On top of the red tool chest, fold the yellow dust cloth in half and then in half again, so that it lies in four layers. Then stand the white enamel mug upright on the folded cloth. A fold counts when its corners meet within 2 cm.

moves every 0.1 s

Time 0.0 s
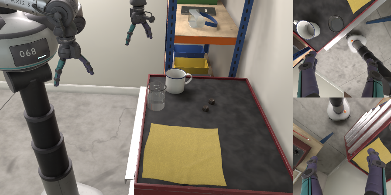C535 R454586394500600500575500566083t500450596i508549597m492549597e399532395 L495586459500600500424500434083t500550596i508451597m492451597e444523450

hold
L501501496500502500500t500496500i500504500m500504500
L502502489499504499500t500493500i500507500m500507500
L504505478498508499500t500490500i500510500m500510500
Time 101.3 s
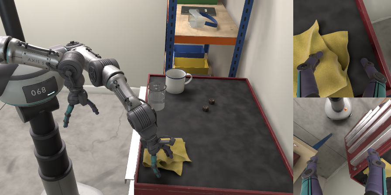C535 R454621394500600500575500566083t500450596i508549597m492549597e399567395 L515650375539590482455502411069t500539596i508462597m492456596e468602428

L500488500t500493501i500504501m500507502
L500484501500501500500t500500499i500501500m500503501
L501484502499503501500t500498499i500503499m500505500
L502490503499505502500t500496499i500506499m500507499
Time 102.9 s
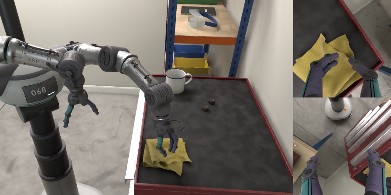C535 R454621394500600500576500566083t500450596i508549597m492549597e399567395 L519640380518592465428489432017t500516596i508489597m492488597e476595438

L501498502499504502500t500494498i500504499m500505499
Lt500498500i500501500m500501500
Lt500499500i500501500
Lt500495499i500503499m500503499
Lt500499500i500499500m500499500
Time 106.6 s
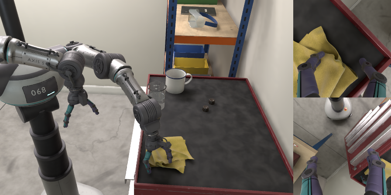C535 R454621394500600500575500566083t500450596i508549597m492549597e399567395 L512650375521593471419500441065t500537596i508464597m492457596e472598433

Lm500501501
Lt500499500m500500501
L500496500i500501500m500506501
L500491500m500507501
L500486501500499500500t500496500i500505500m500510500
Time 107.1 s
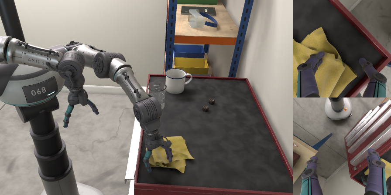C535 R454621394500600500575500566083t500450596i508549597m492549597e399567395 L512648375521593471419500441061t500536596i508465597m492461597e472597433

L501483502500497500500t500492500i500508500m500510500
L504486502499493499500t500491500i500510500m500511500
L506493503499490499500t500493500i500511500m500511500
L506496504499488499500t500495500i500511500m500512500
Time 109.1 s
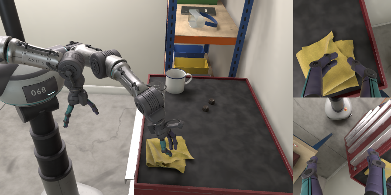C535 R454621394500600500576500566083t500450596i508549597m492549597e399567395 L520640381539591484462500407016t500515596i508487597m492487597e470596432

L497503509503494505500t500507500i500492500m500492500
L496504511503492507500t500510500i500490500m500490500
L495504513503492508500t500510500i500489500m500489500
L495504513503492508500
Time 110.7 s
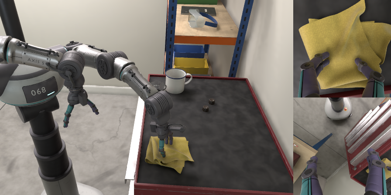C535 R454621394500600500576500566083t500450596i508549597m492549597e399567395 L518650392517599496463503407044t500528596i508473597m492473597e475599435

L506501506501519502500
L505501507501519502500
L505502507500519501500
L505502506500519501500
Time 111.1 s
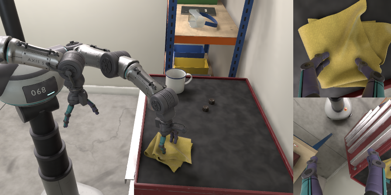C535 R454621394500600500575500566083t500450596i508549597m492549597e399567395 L520650395513599493439502421044t500529596i508473597m492473597e477598438

L505501506500519501500
L505501506500519500500e508500509
L505501507500519500500t500499500
L504501507501519500500
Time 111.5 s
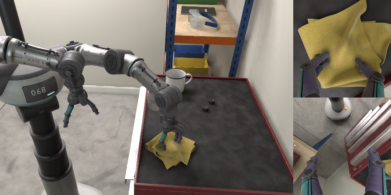C535 R454620394500600500575500566083t500450596i508549597m492549597e399567395 L522650397510599490420502440044t500528596i508473597m492474597e480598441

L503502506501519500500m500498500
L503501506501519501500
L503501506501519501500
L503502506501519500500m500498501
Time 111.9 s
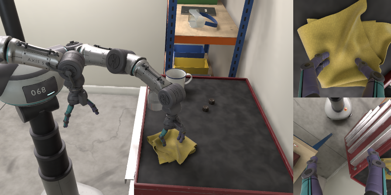C535 R454621394500600500575500566083t500450596i508549597m492549597e399567395 L524650400506599489407502464044t500528596i508473597m492473596e481599443

L502501507500519500500
L502501507500519500500t500499501
L502502506500519500500
L502502506501519501500
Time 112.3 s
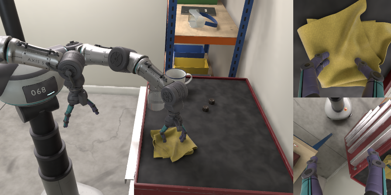C535 R454620394500600500576500566083t500450596i508549597m492549597e399567395 L524650402503599488400502491044t500528596i508473597m492473597e483599445

L502502506502519501500t500499500m500498500
L502502506501518500500
L501502505501514500500
L501500504501509500500
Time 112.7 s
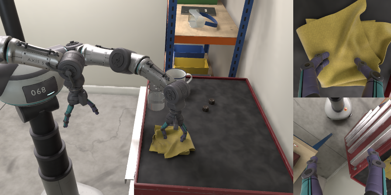C535 R454620394500600500576500566083t500450596i508549597m492549597e399567395 L525650404500599489401501516043t500527596i508473597m492472597e483601445

L500493502
L500485501t500501500
L500482500m500501500
L499483500
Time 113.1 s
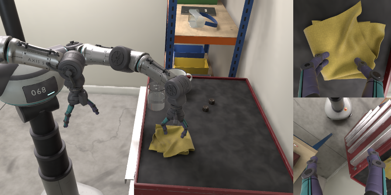C535 R454621394500600500575500566083t500450596i508549597m492549597e399567395 L525645405499599490402501519044t500527596i508473597m492471597e483599445

L500489500
L500496500m500501500
hold
hold
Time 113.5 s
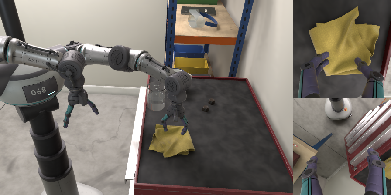C535 R454621394500600500576500566083t500450596i508549597m492549597e399567395 L525642405499599490402501519044t500528596i508473597m492472597e483598445

L498500500501497499500t500498500i500502500m500502500
L495500500501493498500t500495500i500505500m500505500
L491500499502489496500t500492500i500508500m500508500
L488499499503486495500t500490500i500510500m500510500
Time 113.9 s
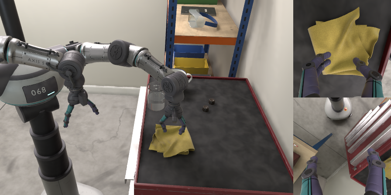C535 R454621394500600500576500566083t500450596i508549597m492549597e399567395 L523642405504600492401504510036t500523596i508477597m492476597e482593447

L487499499503484495500t500495500i500505500m500505500
L488500499503484495500t500495500i500506500m500505500
L488500499503484494500t500496499i500503499m500503499
L488500499503484494500t500492497i500506498m500506498e492489496
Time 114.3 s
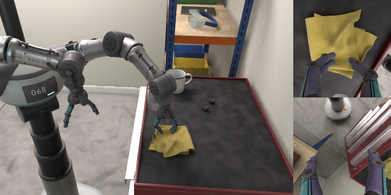C535 R454621394500600500575500566083t500450596i508549597m492549597e399567395 L518642404513599499402513487021t500516596i508484597m492483597e478585446

L488499499503484495500t500499500i500502500m500502500
L488500498503484495500t500497500i500502500m500502500
L489501498503485495500t500502501i500499501m500499501
L490501499503487496500
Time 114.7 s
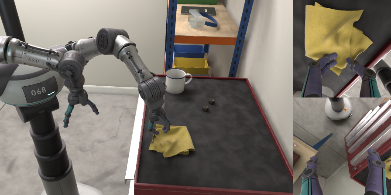C535 R454621394500600500575500566083t500450596i508549597m492549597e399567395 L513643404520598507409521465015t500513596i508486596m492486596e474582443

L493503500502491497500
L497504500
L499502500
Lm500501500
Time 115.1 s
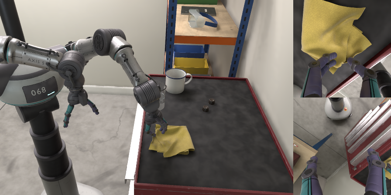C535 R454621394500600500576500566083t500450596i508549597m492549597e399567395 L511644404522597510412524458018t500514596i508486597m492485597e472581441

hold
hold
L499504502501500499500
L498508504501500498500
L498510503501500498500
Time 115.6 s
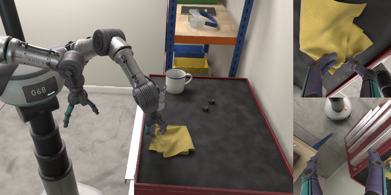C535 R454621394500600500576500566083t500450596i508549597m492549597e399567395 L511646405523597511413526458017t500514596i508486597m492486597e472581441

L498510503501500498500
L499508502
L501505501
L503502502
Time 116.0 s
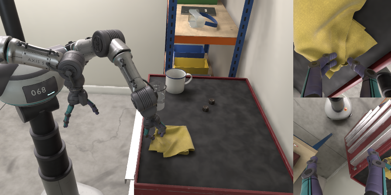C535 R454621394500600500576500566083t500450596i508549597m492549597e399567395 L511649405525596512413528459017t500514596i508486597m492486597e472582440

L504500503
L504499503
L504500503
hold
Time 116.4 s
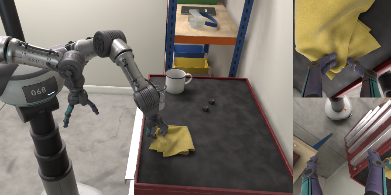C535 R454621394500600500576500566083t500450596i508549597m492549597e399567395 L513649406525596512413528459017t500514596i508486597m492486597e473582441

hold
hold
L500500500498500505500t500501500
L500500501495500509500
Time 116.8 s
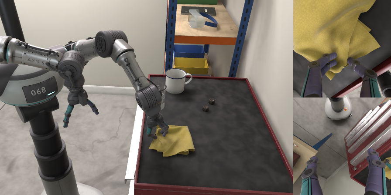C535 R454621394500600500575500566083t500450596i508549597m492549597e399567395 L513649407520597510412522458017t500515596i508486597m492486597e474583442

L502501502493500513500
L502501501493500516500
L501501501493500514500
L501501501494500511500t500499500i500502500m500502500
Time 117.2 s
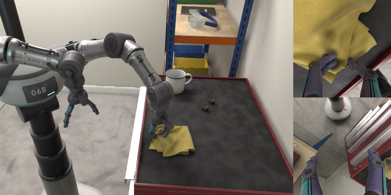C535 R454621394500600500575500566083t500450596i508549597m492549597e399567395 L513650407500600500410500457018t500515596i508486597m492486597e480587447

L501501501497500507500t500496500i500505500m500505500
L502501501
L502501501t500496500i500505500m500505500
L501501501t500496500i500505500m500504500
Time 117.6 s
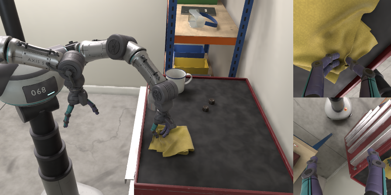C535 R454621394500600500575500566083t500450596i508549597m492549597e399567395 L514650407496600498410495457008t500511596i508491597m492492596e481589448

L501501501t500496500i500505500m500504500
L502501501t500495500i500505500m500504500
L502501502t500495500i500505500m500504500
L502501502t500495500i500505500m500504500
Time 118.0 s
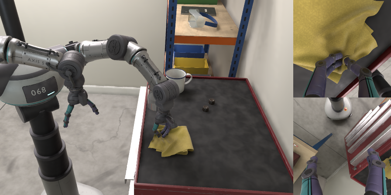C535 R454621394500600500576500566083t500450596i508549597m492549597e399567395 L515650408496600498410495457000t500507596i508496597m492496596e482589448

L502501501t500495500i500505500m500504500
L502501501t500494499i500505500m500504500
Lt500498499i500506500m500505500
L501502501t500495498i500503499m500502499
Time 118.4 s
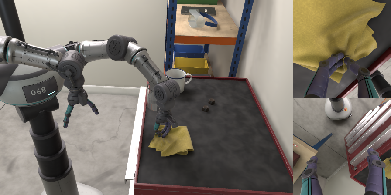C535 R454621394500600500576500566083t500450596i508549597m492549597e399567395 L515649408496600498410495457000t500508598i508498598m492498598e482590448

Lt500489495i500507496m500505497
Lt500487495i500507496m500506497
Lm500506497
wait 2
L500499500
L499497500
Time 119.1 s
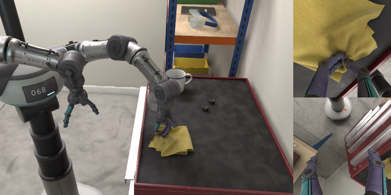C535 R454621394500600500575500566083t500450596i508549597m492549597e399567395 L516649408495600498410495457000t500506597i508498598m492498597e482590448

L499493500t500489495
L498490500
L498487500
L498487501
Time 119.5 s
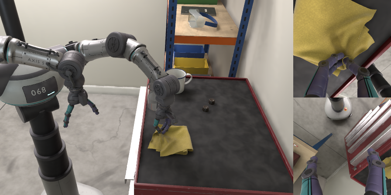C535 R454621394500600500576500566083t500450596i508549597m492549597e399567395 L515645408496600498410495457000t500506597i508498598m492498597e481587449

L499489502
L499492502
L500495501
hold
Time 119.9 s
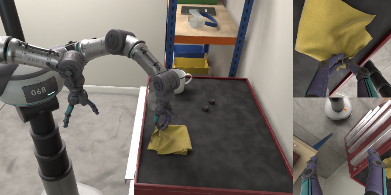C535 R454621394500600500576500566083t500450596i508549597m492549597e399567395 L515642409496600498410495457000t500506597i508498598m492498597e480585449

hold
hold
R503500500499499499500t500502500i500499500m500499500
R506501500498497497500t500505500i500495500m500495500
R510502500498495495500
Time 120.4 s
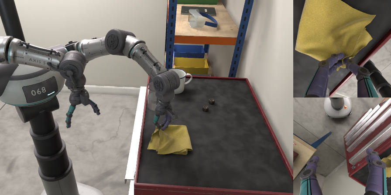C535 R456621394503600498574499568081t500454596i508546597m492546597e400567395 L515642409496600498410495457000t500506597i508498598m492498597e480585449

R514503500497494493500t500504500i500496500m500496500
R516504500496493492500t500504500i500496500m500496500
R517504500495492492500i500496500m500496500
R517504500495492492500t500503500i500496500m500496500
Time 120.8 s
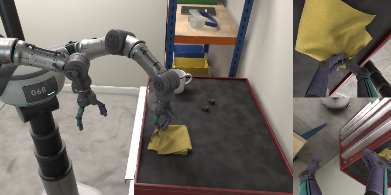C535 R463623394515599493565496576071t500458596i508540597m492540597e402569396 L515642409496600498410495457000t500506597i508498598m492498597e480585449

R517504500495492491500t500503500i500496500m500496500
R517504500495492491500i500496500m500496500
R517504500496492492500t500503500i500496500m500496500
R518504499496492492500i500496500m500496500
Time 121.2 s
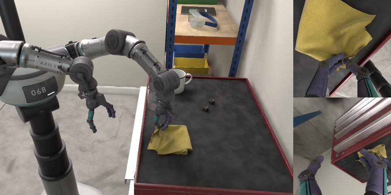C535 R471624394528595489555494583063t500462596i508536597m492536597e405571397 L515642409496600498410495457000t500506597i508498598m492498597e480585449

R518504499495492491500t500503500i500496500m500496500
R517505500495492491500t500503500i500496500m500496500
R517505500496492491500t500503500i500496500m500496500
R517506500496492492500t500503500i500496500m500496500
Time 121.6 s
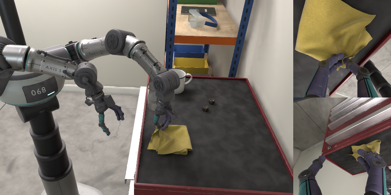C535 R479627393542590487544493590055t500465596i508531597m492531597e407573397 L515642409496600498410495457000t500506597i508498598m492498597e480585449

R518508500496493492500t500503500i500496500m500496500 L499500500
R518509501496493492500t500504500i500496500m500496500
R518511502496493493500t500504500i500495500m500495500
R518512501496493493500t500504500i500495500m500495500
